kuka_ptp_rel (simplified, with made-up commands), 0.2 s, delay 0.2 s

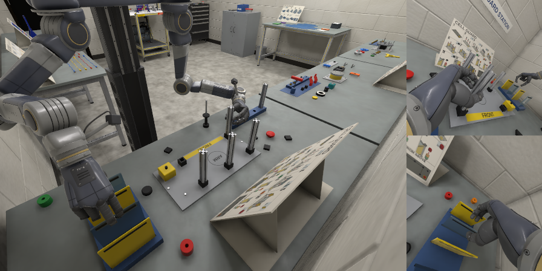R joints 65 61 -79 92 47 -66 22, 553 -320 158, -1 0 -100, 100 0 -1, 34, tips 15 22 124, 23 71 126, 6 71 125, -10 40 66, -21 40 59. L joints 90 6 -49 75 92 -88 -29, 423 229 106, 12 -97 -22, -97 -7 -22, 21, tips 22 -30 124, 25 -68 126, 3 -65 125, -10 -43 56, -22 -42 51. Torso joints 631. Base. Camera 875 -306 568, -60 50 -63, 64 77 0

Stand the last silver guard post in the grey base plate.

R: GRIP(34.2)
L: PTP_REL {A1 -0.32, A2 2.05, A3 0.67, A4 -1.12, A5 1.31, A6 -0.74, A7 0.34}
L: GRIP(33.3)
L: SET_index({index_x -0.6, index_y 1.0, index_z 0.2})
L: SET_middle({middle_x 1.1, middle_y -0.3, middle_z 0.0})
L: SET_ring({ring_x 0.1, ring_y 0.7, ring_z 4.3})
L: SET_little({little_x 0.4, little_y 0.4, little_z 2.2})
